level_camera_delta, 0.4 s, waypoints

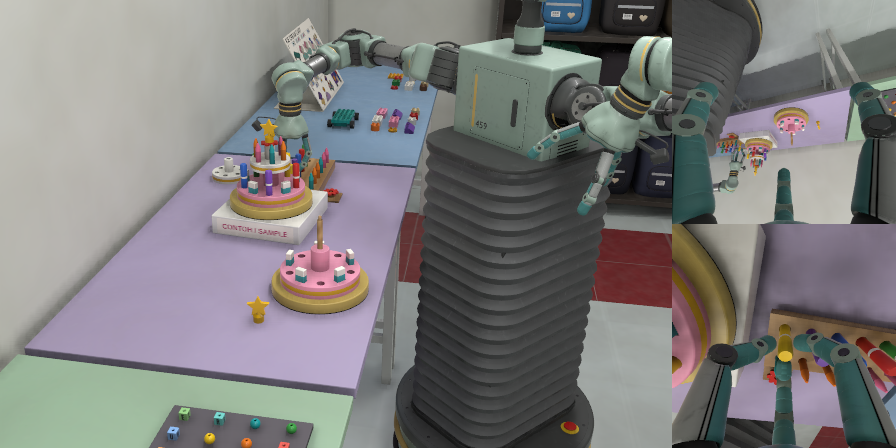R -119 743 1944, 0 100 0, 51 0 86, 23, tips 0 -18 147, 18 10 147, -17 10 147. L 415 489 1224, -37 91 21, -4 21 -98, 142, tips 0 82 147, 71 -41 147, -71 -41 147. Base. Camera 831, 0 43 90, 100 -1 0

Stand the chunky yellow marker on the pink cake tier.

R500500500499500500477t500510499i491495499m508495499 L500500499500500500500 B500500499
